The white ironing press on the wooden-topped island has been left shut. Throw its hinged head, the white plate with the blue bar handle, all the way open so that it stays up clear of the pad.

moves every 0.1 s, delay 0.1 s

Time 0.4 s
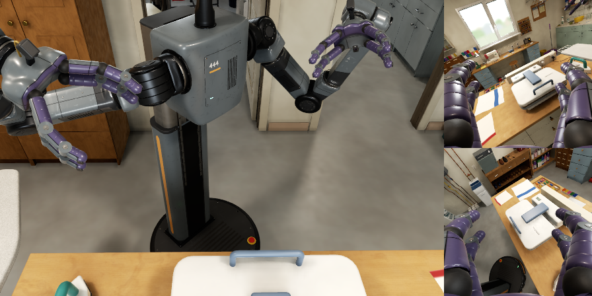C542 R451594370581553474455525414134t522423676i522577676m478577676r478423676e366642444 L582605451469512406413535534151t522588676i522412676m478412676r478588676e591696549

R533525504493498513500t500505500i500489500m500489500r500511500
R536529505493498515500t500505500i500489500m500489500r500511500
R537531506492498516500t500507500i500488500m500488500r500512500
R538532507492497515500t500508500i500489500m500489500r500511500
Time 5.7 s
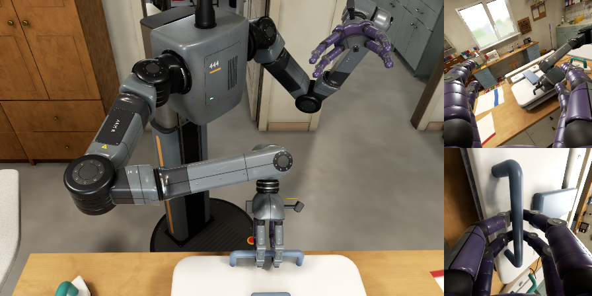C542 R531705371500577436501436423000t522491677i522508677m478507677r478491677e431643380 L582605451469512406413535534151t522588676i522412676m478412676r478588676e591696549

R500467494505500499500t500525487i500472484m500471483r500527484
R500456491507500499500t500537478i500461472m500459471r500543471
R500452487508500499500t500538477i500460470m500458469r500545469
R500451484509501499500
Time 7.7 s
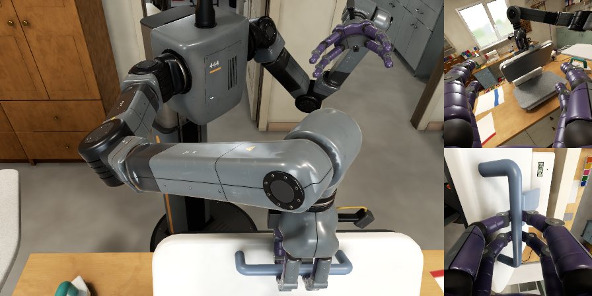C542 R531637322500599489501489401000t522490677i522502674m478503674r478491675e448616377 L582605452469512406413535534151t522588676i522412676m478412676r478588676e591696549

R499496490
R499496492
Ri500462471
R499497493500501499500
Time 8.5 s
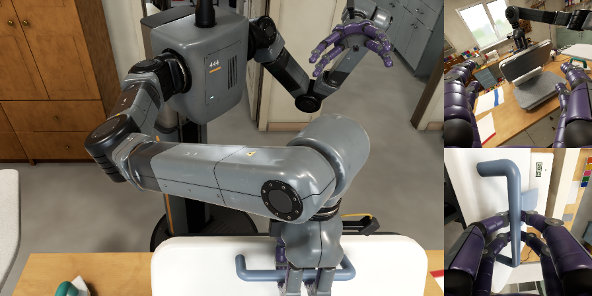C542 R531636320500600491502491400000t522489677i522501673m478503674r478490676e451615377 L582605452469512406413535534151t522588676i522412676m478412676r478588676e591696549

Rt500491498i500518502m500516501r500488500
Rt500483498i500524502m500522501r500482500
Rt500484497r500483500
Rt500491499r500492500
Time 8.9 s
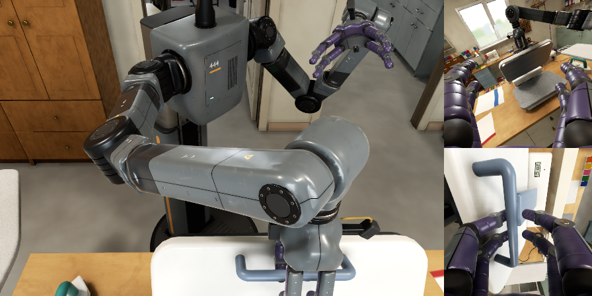C542 R531636318500600491501491400026t522475676i522521676m478520675r478477676e451615377 L582605451469512406413535534151t522588676i522412676m478412676r478588676e591696549

Rt500499500r500499500
Rt500503501
hold
R500500500
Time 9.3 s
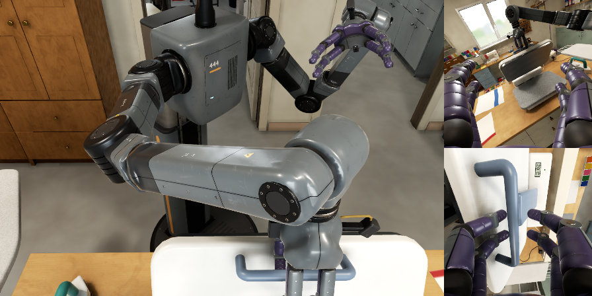C542 R531636319500600491501491400036t522472676i522527676m478527676r478473676e451615377 L582605452469512406413535534151t522588676i522412676m478412676r478588676e591696549

R500495500t500501500
R500487501
R500478502496500500500e499486503
R500471504492500500500t500497500i500503500m500503500r500497500e495482504
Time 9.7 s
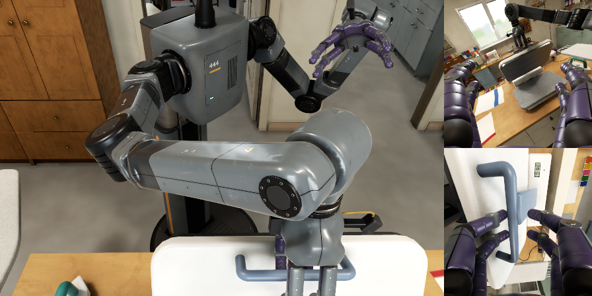C542 R531632319500600491501491400035t522473676i522527676m478527676r478473676e452613378 L582605451469512406413535534151t522588676i522412676m478412676r478588676e591696549

R499465509488500500500e491484504
R499463515485500500500t500496500i500504500m500504500r500496500e487485504
R500466524484500500500t500497500i500504500m500504500r500496500e482485505
R500471532485500500500t500496500i500504500m500504500r500496500e480484506
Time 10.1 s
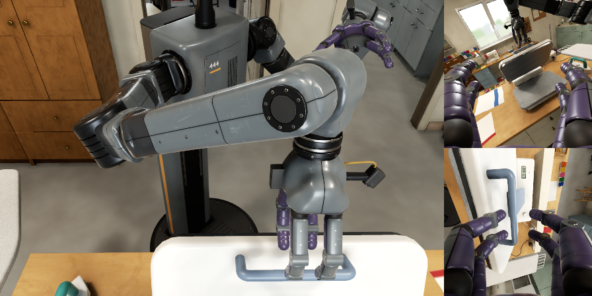C542 R531617323500596471501471404042t522469676i522530676m478530676r478469676e448606380 L582605451469512406413535534151t522588676i522412676m478412676r478588676e591696549

R500478539486500500500t500496500i500504500m500504500r500496500e478485507
R500485544487500500500i500504500m500504500r500496500e480485508
R499491546489500500500t500496500i500505500m500505500r500496500e483484509
R499494546490500500500m500504500r500496500e486484509
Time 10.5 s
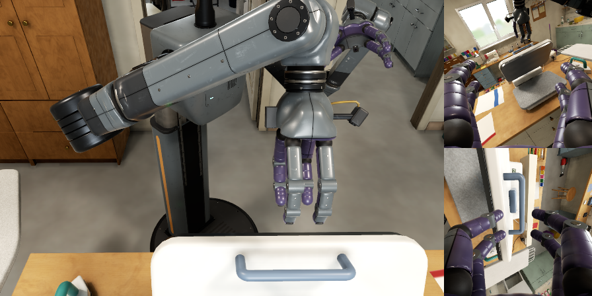C542 R531608341501587450501450413052t522465676i522535676m478535676r478465676e438600383 L582605452468512406413535534151t522588676i522412676m478412676r478588676e591696549

R500497547491500500500t500495500i500505500m500505500r500495500e489481511
R500500546493500500500e491477513
R500500540495500500500t500495500i500505500m500505500r500495500e493477513
R500501532496500501500e496480512
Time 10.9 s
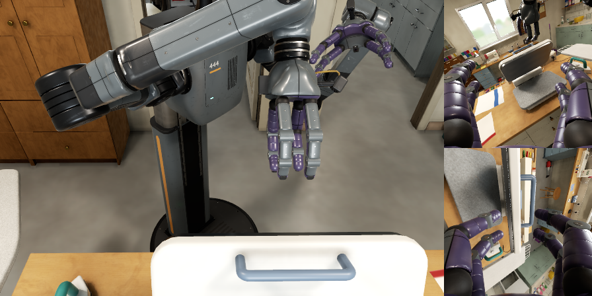C542 R531607360501579438501438421062t522459676i522540676m478540676r478460676e432591388 L582605451468512406413535534151t522588676i522412676m478412676r478588676e591696549

R499502521498501501500t500495500i500505500m500506500r500495500e499487508
R500501512499501500500m500504500r500496500
R500500505500500500500
hold
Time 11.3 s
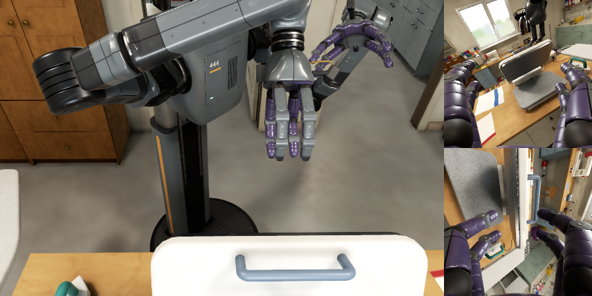C542 R531607369500576435500435424072t522454676i522545676m478546676r478455676e431585391 L582605452469512406413535534151t522588676i522412676m478412676r478588676e591696549

Ri500501500
hold
hold
hold
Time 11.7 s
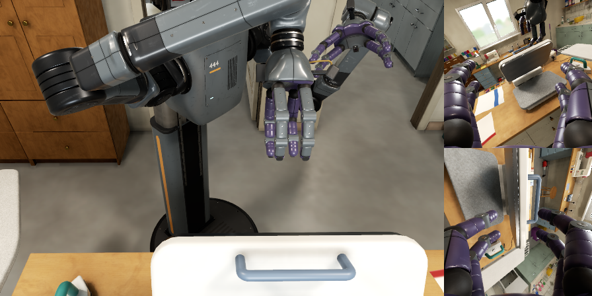C542 R531607369500576435501435424073t522454676i522546676m478546676r478454676e431585391 L582605451469512406413535534151t522588676i522412676m478412676r478588676e591696549

hold
hold
hold
hold
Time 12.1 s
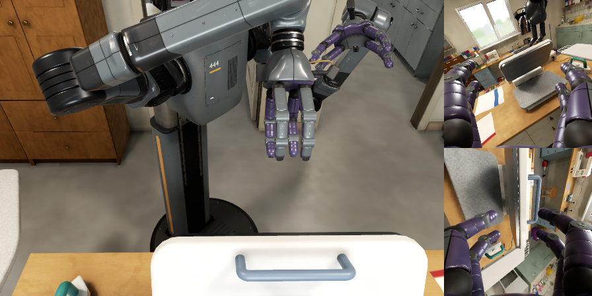C542 R531607369500576436501436424073t522454676i522546676m478546676r478454676e431585391 L582605451469512406413535534151t522588676i522412676m478412676r478588676e591696549

hold
hold
hold
hold
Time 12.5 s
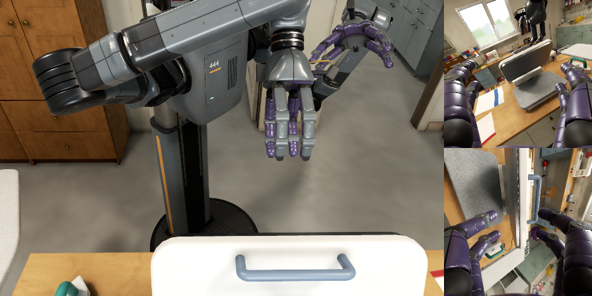C542 R531607369500576436501436424073t522454676i522546676m478546676r478454676e431585391 L582605451469512406413535534151t522588676i522412676m478412676r478588676e591696549

done
